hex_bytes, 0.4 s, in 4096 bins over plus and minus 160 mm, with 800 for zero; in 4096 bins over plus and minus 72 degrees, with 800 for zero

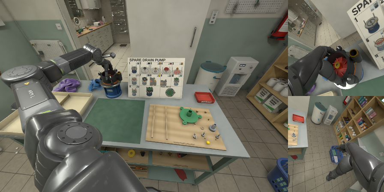R 500 116 -57, 0 100 0, 71 0 71, 96, tips 15 -12 123, 21 106 124, 4 106 125, -13 107 122, -28 104 102. L -261 382 691, 1 100 2, -2 2 -100, 96, tips 15 16 122, 21 -108 123, 4 -107 125, -13 -104 122, -28 -101 104. Base. Head 45 40. Camera 565, -1 66 75, 100 2 0

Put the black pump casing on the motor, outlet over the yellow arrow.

7FB7FB8008008008000008008008008008008008008008008008008008008008007F4813881800800800061800800800800800800800800800800800800800800800800800800800800
